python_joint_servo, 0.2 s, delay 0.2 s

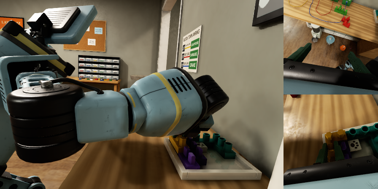R joints 132 108 -92 96 -51 76 -67, 396 -559 64, 44 55 -71, 78 -63 0, 19. L joints 112 78 -11 143 -60 89 35, 318 251 263, 56 -46 -69, -64 -77 0, 110. Torso joints 279. Base. Camera -71 -847 269, 70 70 -16, 71 -70 6
right.servo_j([2.307, 1.882, -1.601, 1.667, -0.894, 1.326, -1.163])
right.gripper.move(0.019)
left.servo_j([1.953, 1.368, -0.192, 2.498, -1.051, 1.559, 0.603])
left.gripper.move(0.110)
torso.move(0.279)
base.move(0.000, 0.000, 0.000)

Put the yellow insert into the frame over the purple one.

right.servo_j([2.322, 1.887, -1.658, 1.674, -0.896, 1.290, -1.190])
right.gripper.move(0.010)
